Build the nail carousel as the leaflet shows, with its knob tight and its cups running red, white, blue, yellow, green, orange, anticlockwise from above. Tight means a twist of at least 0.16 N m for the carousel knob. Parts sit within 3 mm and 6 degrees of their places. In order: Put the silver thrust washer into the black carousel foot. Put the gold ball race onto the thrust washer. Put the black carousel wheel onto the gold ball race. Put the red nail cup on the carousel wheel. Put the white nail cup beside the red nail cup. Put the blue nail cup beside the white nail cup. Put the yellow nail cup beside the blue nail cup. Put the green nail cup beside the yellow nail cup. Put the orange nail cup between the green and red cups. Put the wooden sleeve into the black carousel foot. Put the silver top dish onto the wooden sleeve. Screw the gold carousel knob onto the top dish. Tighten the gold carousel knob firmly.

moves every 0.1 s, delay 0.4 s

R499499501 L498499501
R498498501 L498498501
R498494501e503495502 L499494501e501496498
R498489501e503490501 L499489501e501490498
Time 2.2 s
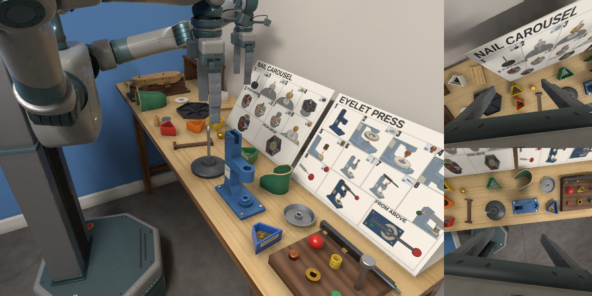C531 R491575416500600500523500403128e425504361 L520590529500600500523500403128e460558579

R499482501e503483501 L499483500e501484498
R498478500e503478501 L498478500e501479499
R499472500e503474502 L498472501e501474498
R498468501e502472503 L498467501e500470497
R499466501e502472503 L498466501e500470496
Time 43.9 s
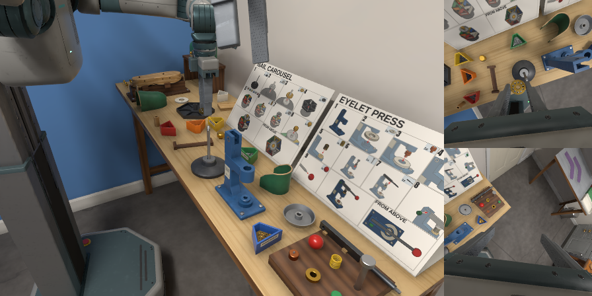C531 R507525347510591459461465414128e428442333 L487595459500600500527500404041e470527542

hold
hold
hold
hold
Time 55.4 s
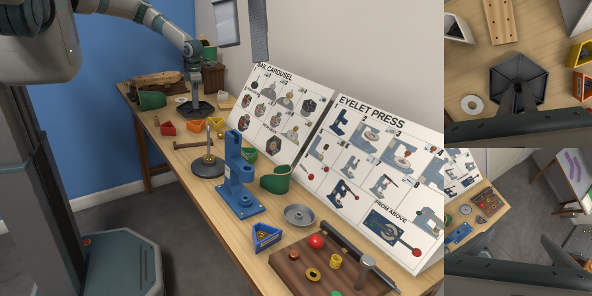C531 R507525347510591459461465415128e428442332 L470638571501600500522500403019e405539617

L504446469e518481496
L506456455
L508467443
L509474437e548495477
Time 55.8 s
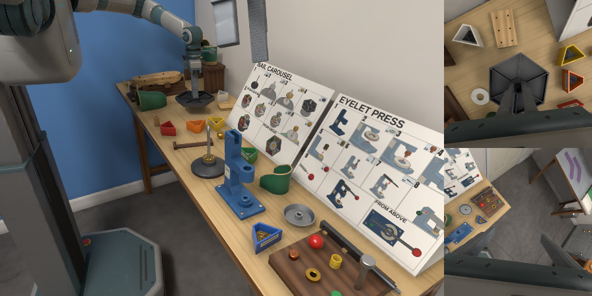C531 R507525347510591459461465415128e428442332 L470623570501600500523500403019e404533618

L510477434
L510478434
L509479434
L508480435e552495461
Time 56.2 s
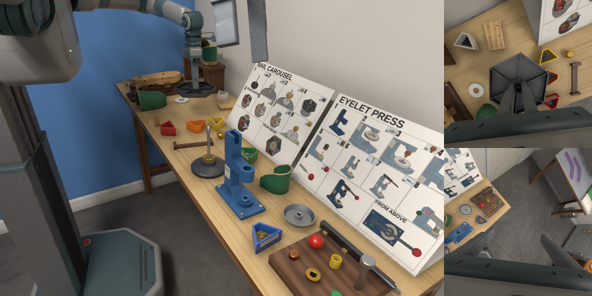C531 R507525347510591459461465415128e428442332 L472608555501600500523500403019e412528616

L509480435
L509480434
L508480434
L508481435
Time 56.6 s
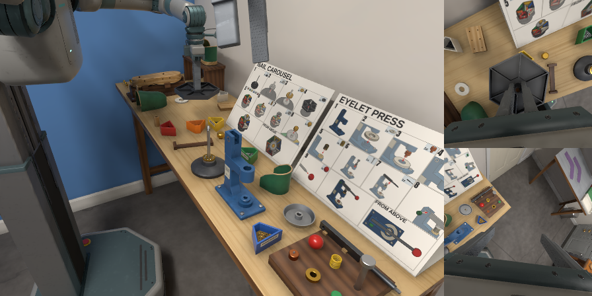C531 R507525347510591459461465415128e428442332 L475602532501600500523500403019e429527606

L508483436e541493449
L509485438
L510489441
L510492444
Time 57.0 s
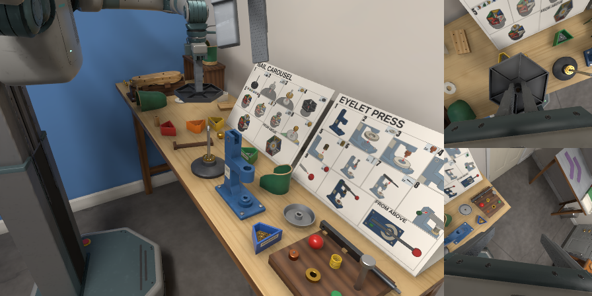C531 R507525347510591459461465415128e428442332 L479595507501600500523500403019e450525586

L510495445
L511497446
L510497446e521499446
L510497446
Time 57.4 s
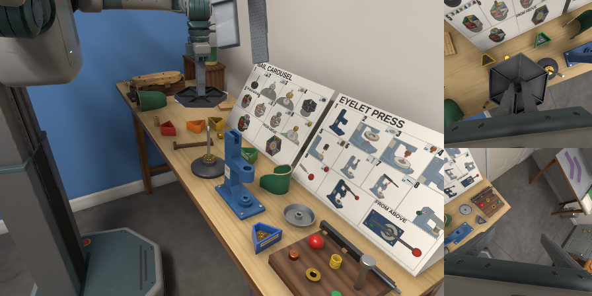C531 R507525347510591459461465414128e428443332 L482592489500600500523500403019e459523572

L509497450
L508498456
L505502467
L503507478
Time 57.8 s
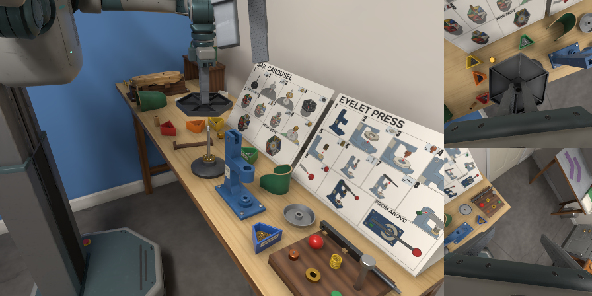C531 R507525347510591459461465414128e428443333 L486591467500600500523500403019e469523550

L501511489
L500513496
L499513500
L498511500
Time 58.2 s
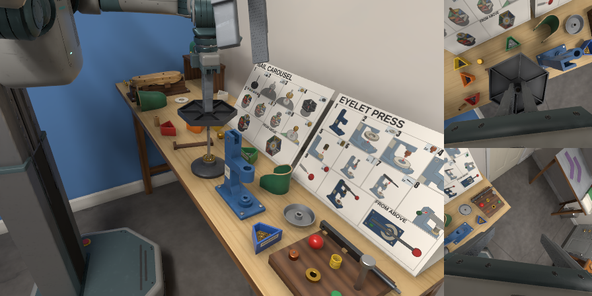C531 R507525347510591459461466414128e428443333 L489592455501600500523500403019e471523539

L498506501
hold
hold
hold
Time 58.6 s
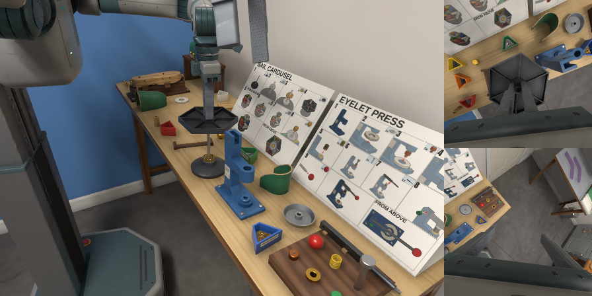C531 R507525347510591459461465414128e428443333 L489597453501600500523500403019e472527536

hold
hold
L498498501
L498498502
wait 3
L498499501
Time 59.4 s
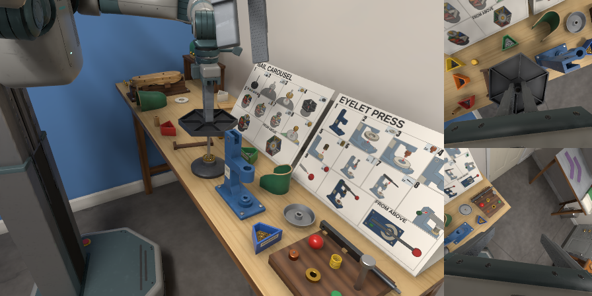C531 R507525347510591459461466414128e428443333 L489598453501600500522500403019e471528536

L499501501
L499504501
L499505501
L498505501
L498505501
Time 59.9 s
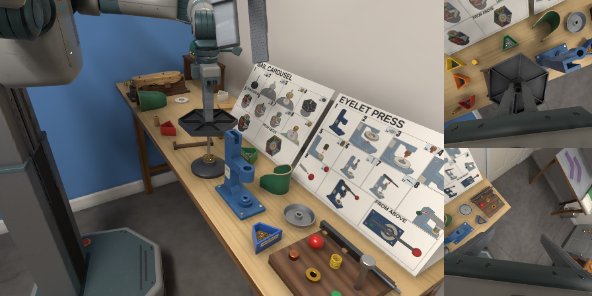C531 R507525347510591459461465414128e428443333 L489598453501600500522500403019e471528537

L498505501
L499506501
L499505501
L499505501
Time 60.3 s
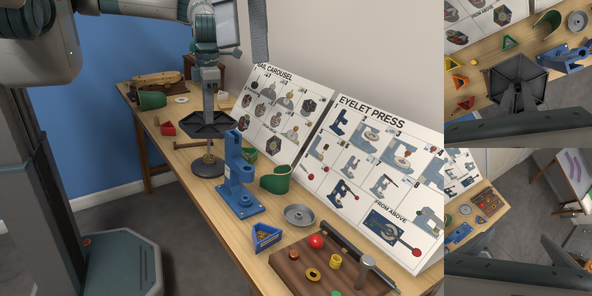C531 R507525347510591459461465414128e428443333 L489601454501600500522500403019e471530537

L499504500
L498504501
L498502501
L498500501
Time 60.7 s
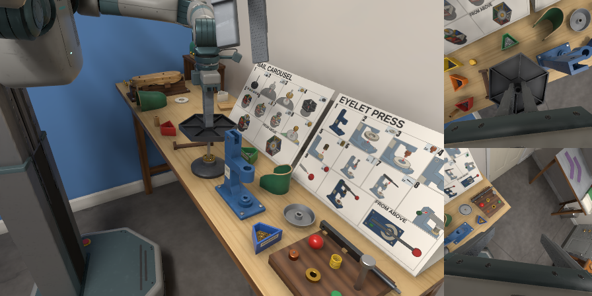C531 R507525347510591459461465414128e428443333 L489603454501600500522500403019e471531537

hold
hold
L498502501
L498508501
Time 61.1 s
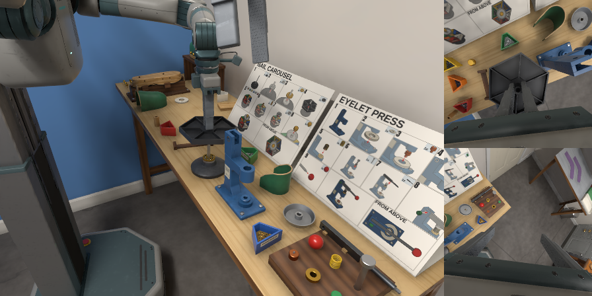C531 R507525347510591459461466414128e428443333 L489605454501600500522500403019e471533537

L498516501
L498521501
L498525501
L498526501
L498527501
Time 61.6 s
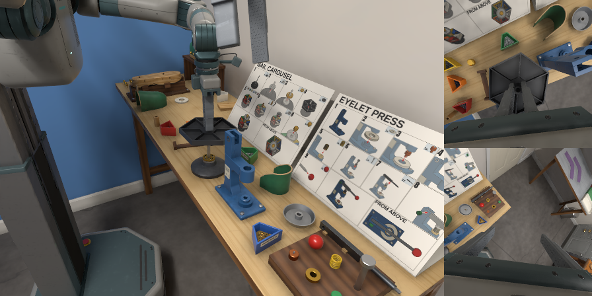C531 R507525347510591459461466414128e428443333 L489607454501600500522500403019e471534536

L499526502
L499525502e497514496
L499522502
L498517502
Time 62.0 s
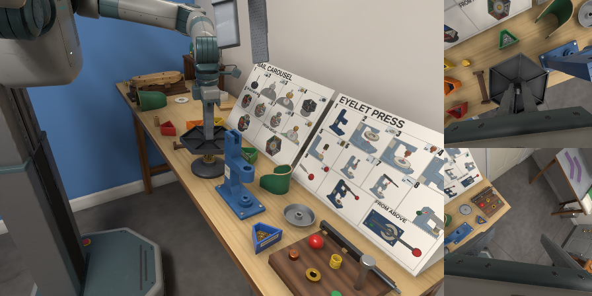C531 R507525347510591459461466414128e428443333 L489615454501600500523500403019e470539536

L498512502
L499507502
L499505502
hold
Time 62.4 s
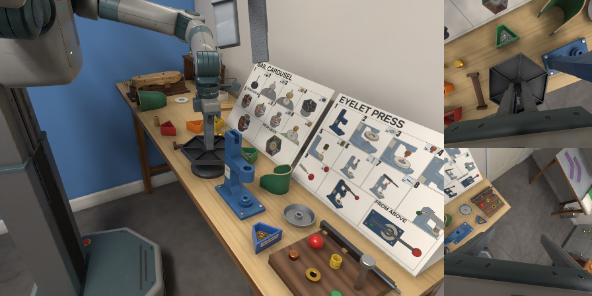C531 R507525347510591459461466414128e428443333 L489625454501600500522500403019e469544535

hold
L498501501500500500515
hold
hold
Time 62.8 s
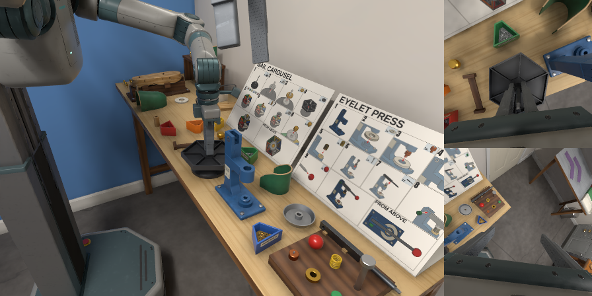C531 R507525347510591459461466414128e428443333 L489629454501600500522499403019e468547535

L499499501
hold
hold
hold
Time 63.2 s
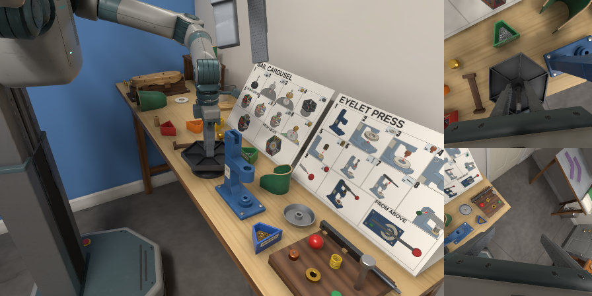C531 R507525347510591459461465414128e428443333 L489629454501600500522500403034e468547535

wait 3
L499494501
L499488500
L499477500
L499466500e506479501
L499451501
L499441501
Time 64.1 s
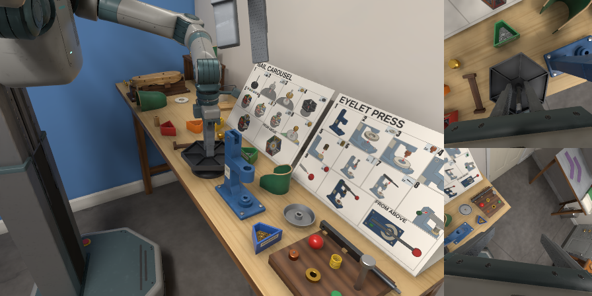C531 R507525347510591459461466414128e428443333 L489628454501600500522500403034e468547535

L497434503
L495435506500501500500
L490451513500507500500
L485471521500514501503e498480520
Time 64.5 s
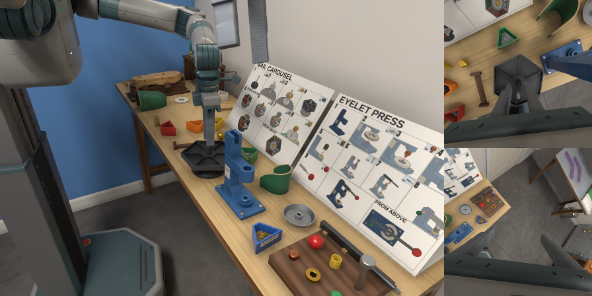C531 R507525347510591459461465414128e428443333 L489616454501600500522499403034e469541536

L480492530501519501500
L478503535501521500494
L475509538500522500500
L474510539500523501500
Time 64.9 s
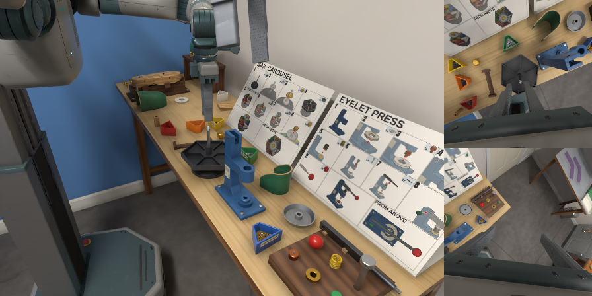C531 R507525347510591459461466414128e428443333 L487597456501600499518499402035e471529539

L474510539500523501500
L475510538501523501497
L475510537501523500500
L475511538500523500500
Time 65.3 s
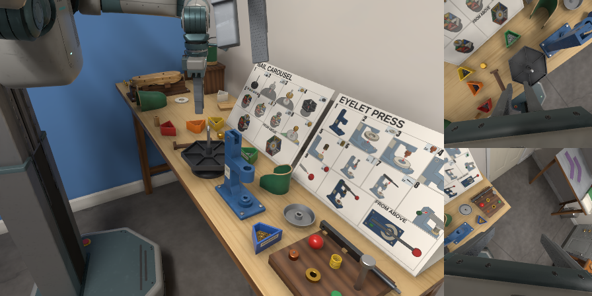C531 R507525347510591459461466414128e428443333 L481597468501600499494500400031e468527550

L474511538500523500500
L474510539500523501500e479500536
L475510538501523501500
L475510538501523501497
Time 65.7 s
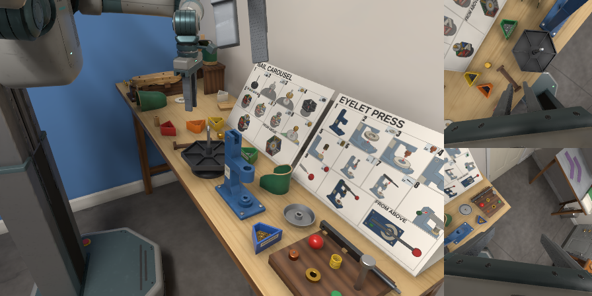C531 R507525347510591459461466414128e428443333 L473601481501600500466500406028e463529563

L475510538500523500500
L475510538500523500500
L475510538500523500500
L475511538500523500497
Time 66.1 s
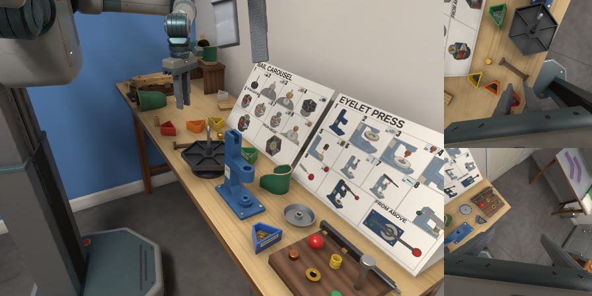C531 R507525347510591459461466414128e428443333 L464605495500600500439500420025e455529579

L477514536500522500507
L479518532501521500500
L483529526501516500500
L486541520501511500500e481520513
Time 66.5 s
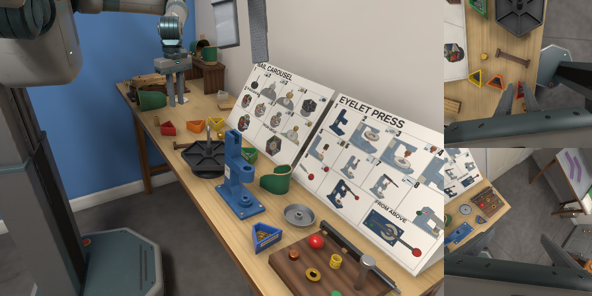C531 R507525347510591459461466414128e428443332 L457609507500600499422500437022e447530588

L491546513
L495543506500502500500
L497533502
L498522501
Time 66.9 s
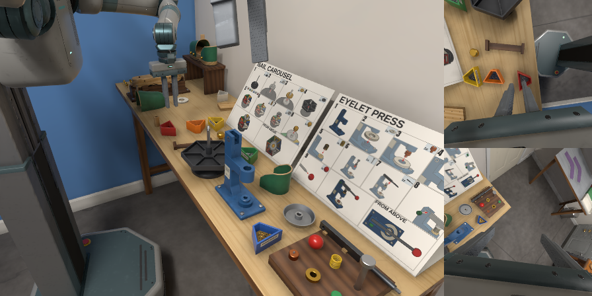C531 R506525347510591459461466414128e428443332 L450616517500600500410500457022e437532598

L499511501
L499504500
L499501500
hold
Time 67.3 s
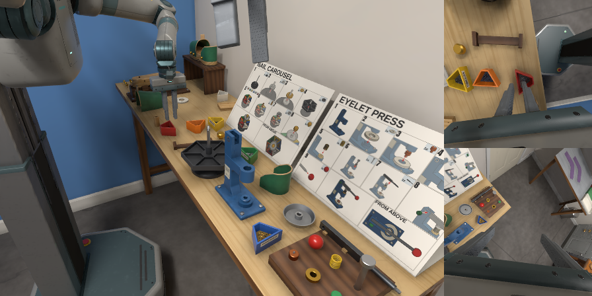C531 R507525347510591459461465414128e428443332 L449630519500600500409500460022e434540600

hold
hold
hold
hold
L499500500
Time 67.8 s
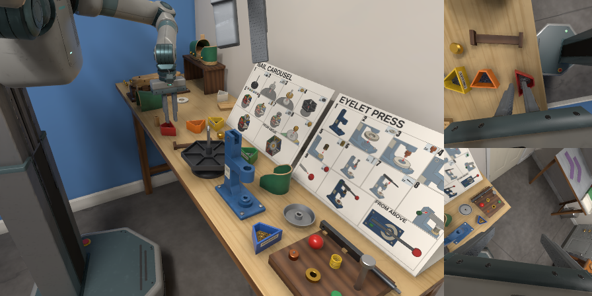C531 R507525347510591459461465414128e428443332 L449632519500600500409500459022e433542599

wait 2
L500504500
L501509500
L501514500
L500515500500499500500
L499515501
L499512501
L499508501
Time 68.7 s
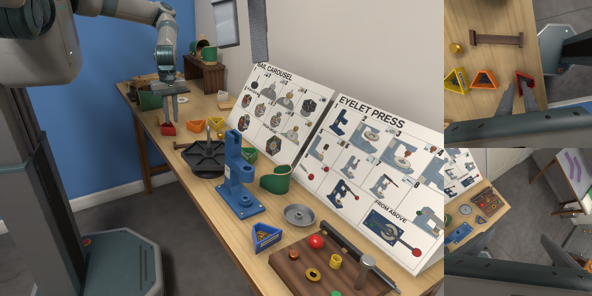C531 R507525347510591459461465414128e428443333 L449634519500600500409500459022e433543599

hold
hold
L499500500500500500478
hold
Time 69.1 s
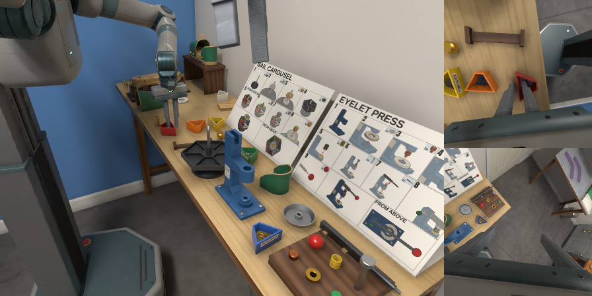C531 R507525347510591459461465414128e428443333 L449639519500600500409500459022e433547598

L499499500
hold
hold
hold
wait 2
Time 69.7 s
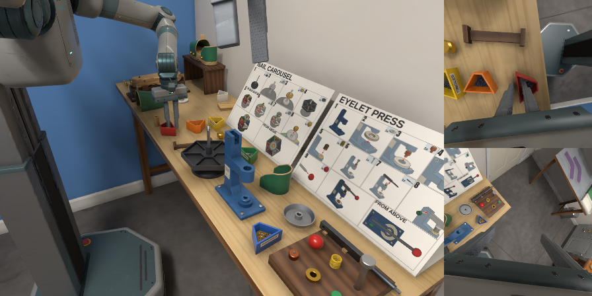C531 R507525347510591459461465414128e428443332 L450640519500600500409500459022e433547598

hold
hold
L499497500
L499493500
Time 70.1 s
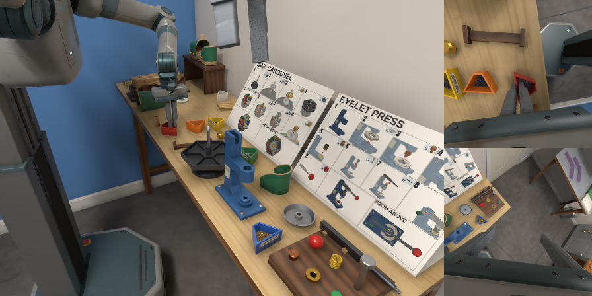C531 R507525347510591459461465414128e428443332 L450640519500600500409500459008e433547598

L499488500
L499485501
L498486501
L498487501
L499491500
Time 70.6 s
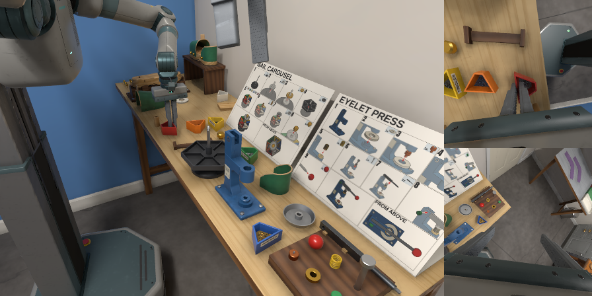C531 R507525347510591459461465414128e428443332 L450639519500600500409500459008e433547598

hold
hold
hold
hold
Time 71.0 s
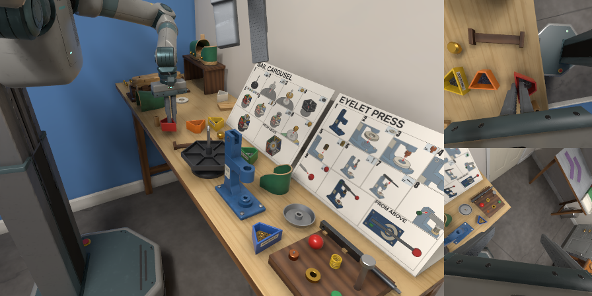C531 R507525347510591459461465414128e428443333 L449634519500600500409500459008e433544599

L499494500e502494501
L499488501500499500500
L499477500500498500500
L499468499500496500500
L504462494500492500500
